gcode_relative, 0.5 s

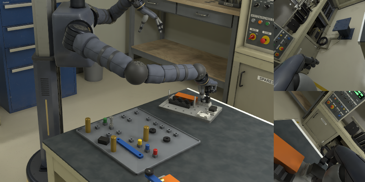R 673 -171 50, 16 6 -98, 53 83 14, 12, tips 15 28 124, 15 65 125, 6 45 63, -10 42 56, -22 42 50. L 423 293 256, 0 0 -100, -100 0 0, 96, tips 15 12 123, 21 -106 124, 4 -106 125, -12 -107 122, -28 -104 102. Base. Camera 275 -1794 802, 4 91 -41, 100 -3 3

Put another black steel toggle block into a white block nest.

T1 G91 G1 X-1.6 Y-0.5 Z-4.5 A-1.6 B4.6 C0.0 S0.0
